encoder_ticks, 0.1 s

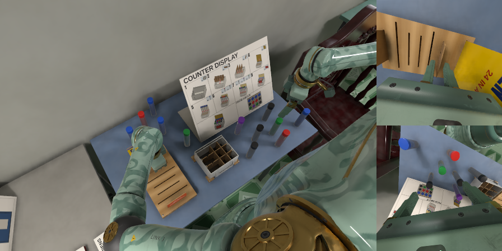R joints 41 61 -67 128 82 -94 57, 329 -243 205, 11 8 -99, -56 83 0, 110. L joints 41 38 -64 81 77 -88 -26, 441 259 76, 2 0 -100, 100 -1 2, 22. Torso joints 456. Base. Camera 103 323 893, 43 -27 -86, -56 -83 -2
2516,2747,1287,3505,2981,978,2700,110,2510,2476,1321,2967,2926,1047,1757,22,456,0,0,2048

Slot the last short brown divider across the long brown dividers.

2516,2747,1287,3506,2981,978,2701,110,2498,2464,1319,2941,2898,1081,1737,22,455,0,0,2048
